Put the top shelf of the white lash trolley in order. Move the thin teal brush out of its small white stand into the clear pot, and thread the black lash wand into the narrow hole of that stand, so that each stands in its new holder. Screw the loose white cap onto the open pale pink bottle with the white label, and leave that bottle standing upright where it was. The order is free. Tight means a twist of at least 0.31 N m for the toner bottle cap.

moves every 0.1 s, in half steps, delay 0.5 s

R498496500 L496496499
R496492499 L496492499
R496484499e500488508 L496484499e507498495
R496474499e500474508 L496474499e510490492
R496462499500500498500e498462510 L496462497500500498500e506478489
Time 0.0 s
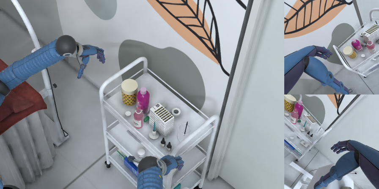C552 R521912463500600500570500572116t515473639i523611642m506611642r489611637e495821327 L442897590500600500430500429116t515527639i523389642m506389642r489388637e331922585

R496456499e498454510 L496456499e504470489
R496450499e498450510 L496452499e506464489
R498442500e496448509 L498444500e510458490
R498446500e496450509 L498446500e508460489
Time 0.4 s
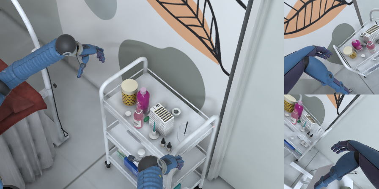C552 R521909463500600500570500572116t515473639i523611642m506611642r489611637e494819327 L442894590500600500430500429116t515527639i523389642m506389642r489388637e332921585

R498454500e498452510 L498456500e506464491
R498460500e500454510 L498462502e502466492
R498458500e500456510 L496460501e502464492
R496458499e500456510 L496458499e502464492
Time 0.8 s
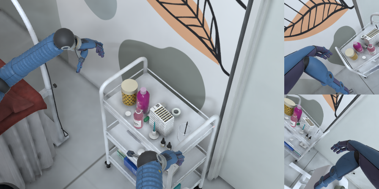C552 R521899462500600500570500572116t515473639i523611642m506611642r489611637e493808327 L442883590501600500430501429116t515527639i523389642m506389642r489388637e334912583

R496456499e500456510 L496456499e502464492
R496458499e502456511 L498458500e502464492
R498456502e502454511 L498456500e502462492
R498456502e502454513 L498458500e502464492
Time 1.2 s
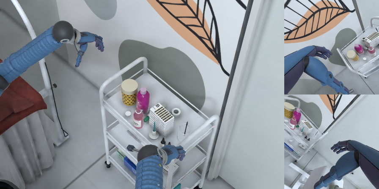C552 R521890462500600500570500571116t515473639i523611642m506611642r489611637e491798327 L442874590500600500430500429116t515527639i523389642m506389642r489388637e334904581

R498454500e500454510 L496456501e503464493
R498456500e502456511 L496458501e503464493
R496456499e502456511 L498456500e503462493
R496456499e502454511 L498458500e503462493
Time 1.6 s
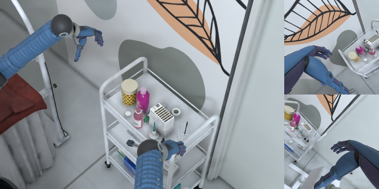C552 R521881462500600500570500572116t515473639i523611642m506611642r489611637e491789328 L442866590500600500430500429116t515527639i523389642m506389642r489388637e334895579

R498456500e502454511 L498458500e503462494
R498456502e502456511 L496456501e503462494
R496460501e504460511 L496460501e503466494
R496458501e504460511 L496460499e505466495
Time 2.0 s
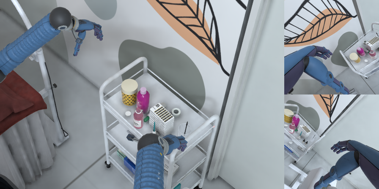C552 R521872462500600500570500572116t515473639i523611642m506611642r489611637e490779328 L442857590500600500430500429116t515527639i523389642m506389642r489388637e335887578

R496458499e504458511 L498462500e505468495
R496458499e504458511 L498460500e505466493
R496458499e504458511 L496458501e507466495
R498458500e504460511 L496458501e507466493
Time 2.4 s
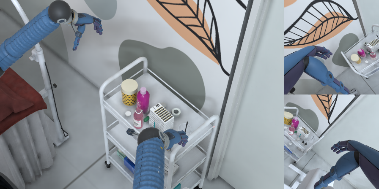C552 R521864462500600500570500571116t515473639i523611642m506611642r489611637e490770329 L442848590500600500430500428116t515527639i523389642m506389642r489388637e335879577

R498462500e506462511 L496464499e507470493
R496468501e508464512 L496470499e505476493
R496478501e508476512 L496480499e507488493
Re506490509 Le509498496
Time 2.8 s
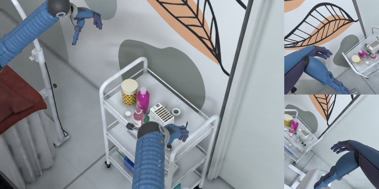C552 R521856462500600500570500571116t515473639i523611642m506611642r489611637e490761329 L442840590500600500430500429116t515527639i523389642m506389642r489388637e336871576

hold
hold
L496492501500500500500
hold
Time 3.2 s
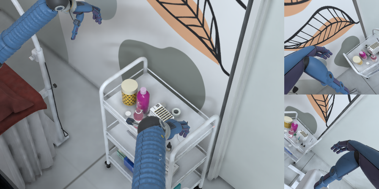C552 R521849463500600500570500572116t515473639i523611642m506611642r489611637e491754330 L442834590501600500430500428116t515527639i523389642m506389642r489388637e336866575

L496494499
R496494499
R498494498
R501492494
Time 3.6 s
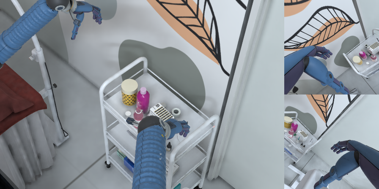C552 R521850463500600500570500572116t515473639i523611642m506611642r489611637e491754330 L442834590500600500430500429116t515527639i523389642m506389642r489388637e337867575

R504490491502502502500
R505488487
R507488483502504500500e497500493
R510486482502504500500e496500491
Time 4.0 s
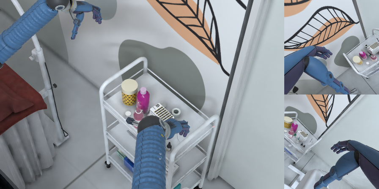C552 R521850462500600500570500571116t515473639i523611642m506611642r489611637e491754329 L442834590500600500430500429116t515527639i523389642m506389642r489388637e337867575

R510486480502504500500e496504487
R511486476502504502500e497508483
R513484474504506503500e496508479
R516484471504506503500e496510477
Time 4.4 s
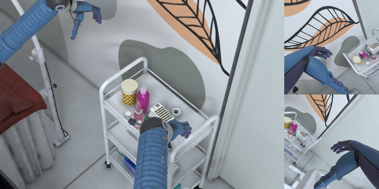C552 R523848460499600501571500570116t515473639i523611642m506611642r489611637e490755326 L442834590500600500430500429116t515527639i523389642m506389642r489388637e337867575

R516482469504506503500e495512473
R517482467504506503500e496514471
R517484465506506503500e494516468
R517484463506506503500e494518466
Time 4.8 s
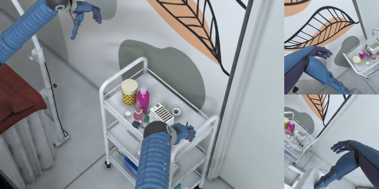C552 R526846455498600503574500568116t515473639i523611642m506611642r489611637e489756320 L442834590500600500430500429116t515527639i523389642m506389642r489388637e337867575

R516486460505506505500e495522464
R516486460507506505500e495526462
R516486460507506505500e493526462
R514488458507506505500e493528462
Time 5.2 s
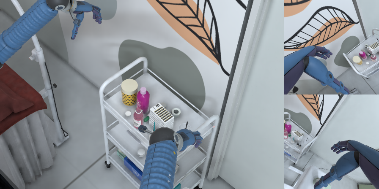C552 R530844448495600507576499564116t515473639i523611642m506611642r489612637e487760312 L442834590500600500430500429116t515527639i523389642m506389642r489388637e337867575

R514490460507506507500e495532462
R512492462509506508500e497538463
R510496461509506508500e497542463
R509496463511504508500e497544463
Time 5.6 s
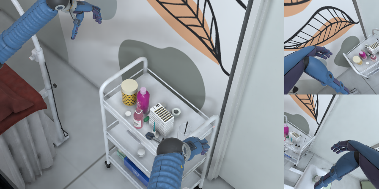C552 R535841440492599513579499561116t515473639i523611642m506611642r489612637e485765302 L442834590500600500430500429116t515527639i523389642m506389642r489388637e337867575

R508498467511502508500e499548465
R506500471511502508500e500552467
R503504474510502510500e502554470
R502504480513500509500e503558472
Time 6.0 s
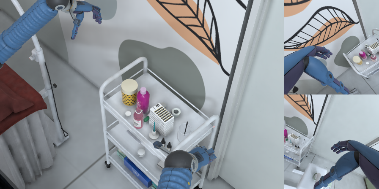C552 R538841432487597519582500557116t515473639i523611642m506611642r489612637e483774292 L442834590500600500430500429116t515527639i523389642m506389642r489388637e337867575

R499504484513498509500e505560474
R496506489513498509500e508564479
R495506495513496509500e511568484
R492508500513496507500e514574489
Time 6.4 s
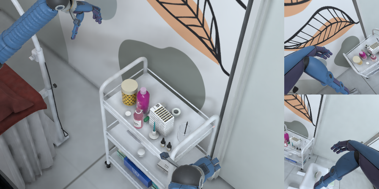C552 R539841426481594528583501556116t515473639i523611642m506611642r489612637e482785284 L442834590500600500430500429116t515527639i523389642m506389642r489388637e337867575

R491508506513494507500e516572493
R488508512513492507500e519576498
R486508518513492507500e522576504
R483504525513492507500e525580509
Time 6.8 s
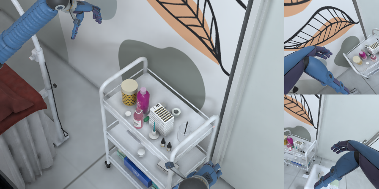C552 R539843424474589537582500558116t515473639i523611642m506611642r489612637e482798279 L442834590500600500430500429116t515527639i523389642m506389642r489388637e337867575

R480504531513490505500e528582516
R478500539513488505500
R475500542513486505500
R472498548511486504500
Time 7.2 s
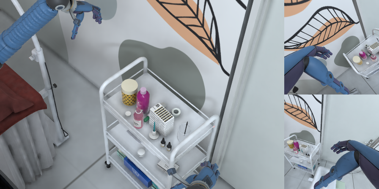C552 R537845427468584544579498561116t515473639i523611642m506611642r489612637e485812277 L442834590500600500430500429116t515527639i523389642m506389642r489388637e337867575

R470494551512486502500e535566537
R465492556512484502500e535556541
R462486560512484500500e536546548
R459484563512482500500e537544552
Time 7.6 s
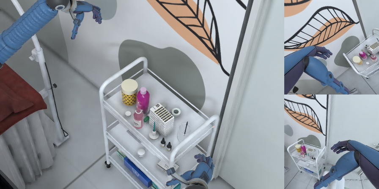C552 R533846435461578548573495568116t515473639i523611642m506611642r489612637e490826281 L442834590500600500430500429116t515527639i523389642m506389642r489388637e337867575

R457482563510482500500e538542558
R453478564510482500500e536534558
R448476567511482498500e536526564
R446472567509480498500e538520568
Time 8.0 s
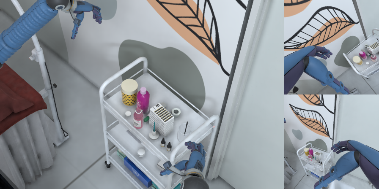C552 R526845447454573550565490575116t515473639i523611642m506611642r489612637e497837289 L442834590500600500430500429116t515527639i523389642m506389642r489388637e337866575

R442470566507480495500e537518572
R440468566507480495500e535510572
R439466563507480495500e533500572
R437466561507480493500e531494571
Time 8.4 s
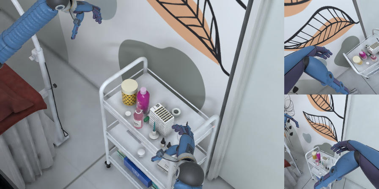C552 R517841461447570548554484582116t515473639i523611642m506611642r489612637e504844301 L442834590500600500430500429116t515527639i523389642m506389642r489388637e337866575

R433466560505480493500e530492575
R432464558505480493500e528488575
R432464554505480493500e525480572
R431466550504482491500e521474567
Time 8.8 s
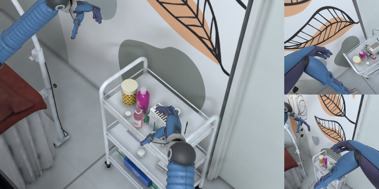C552 R505835475443570543541478589116t515473639i523611642m506611642r489612637e512845316 L442834590500600500430500429116t515527639i523389642m506389642r489388637e337866575

R432464548504482491500e520470567
R430466545502482488500e518466567
R431470541502484488500e515468568 Le500502500
R431470540502484488500e512464565 Le502500500
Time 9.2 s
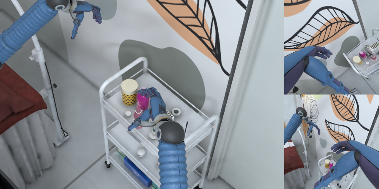C552 R491829487440571537526473593116t515473639i523611642m506611642r489612637e517842331 L442834590500600500430500429116t515527639i523389642m506389642r489388637e337867575

R434474536500484490500e510464563 Le504504499
R437470532500484488500e507458560 Le504500499
R439474529500486488500e504454554
R440478525500486488500e502458551
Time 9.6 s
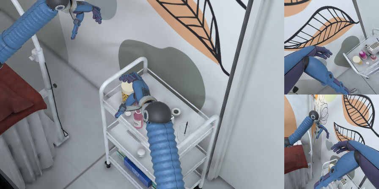C552 R477822496442575531511470595116t515473639i523611642m506611642r489612637e521834344 L442834590500600500430500429116t515527639i523389642m506389642r489388637e336866575

R442480523500488488500e500460551
R445478522500488488500e499456549
R448486518500488490500e497462544
R452486517498490489500e496462542
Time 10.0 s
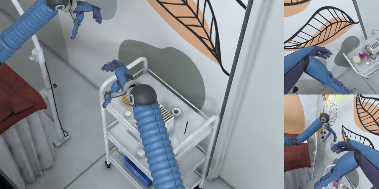C552 R464818503445580524497470595116t515473639i523611642m506611642r489612637e522824356 L442834590500600500430500429116t515527639i523389642m506389642r489388637e337866575

R454486516498492489500e494462540
R457488512500492490500e493464533
R461488511500492490500e492462531
R466488510500492490500e492466531
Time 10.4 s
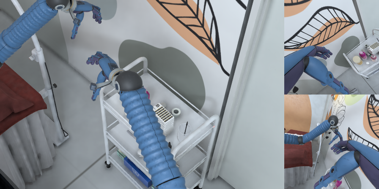C552 R453815508450585519486470594116t515473639i523611642m506611642r489612637e522815365 L442834590500600500430500429116t515527639i523389642m506389642r489388637e336866575

R468492508500492492500e492472529
R470492506500494492500e493476525
R473492505500496492500e491474523
R477494504499496494500e492476521
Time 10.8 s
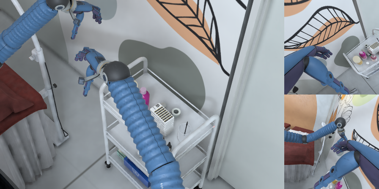C552 R445813511456588515478473594116t515473639i523611642m506611642r489612637e520805372 L442834591500600500430500429116t515527639i523389642m506389642r489388637e337866575

R481494502499496494500e494484519
R483494503499496494500e495484517
R484496501e495488515
R488496500498498498500e496490511
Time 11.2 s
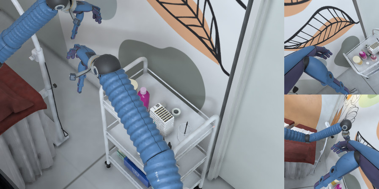C552 R439812512461591513472475593116t515473639i523611642m506611642r489612637e518799377 L442834591500600500430500429116t515527639i523389642m506389642r489388637e337866575

R492496498e498496510
R494496499500498498500
hold
hold
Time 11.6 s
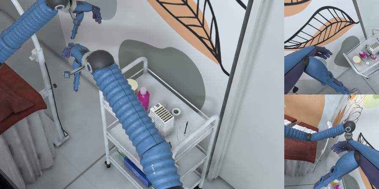C552 R436812513464593511468477592116t515473639i523611642m506611642r489612637e517794379 L442834591500600500430500429116t515527639i523389642m506389642r489388637e336866575

hold
hold
hold
R496494497
